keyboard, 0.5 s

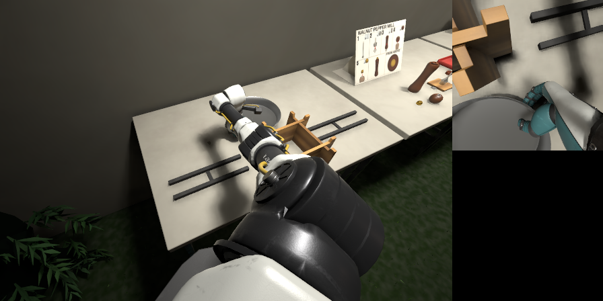R 79 669 701, 37 69 62, -35 72 -60, 32, tips 15 23 125, 23 70 125, 6 71 126, -10 40 66, -22 39 59. Base. Head -55 50. Camera 702, 0 77 64, 100 0 0

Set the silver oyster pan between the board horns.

> f1 x13 thumb 0 11 1 index 1 -4 0 middle 0 -1 0
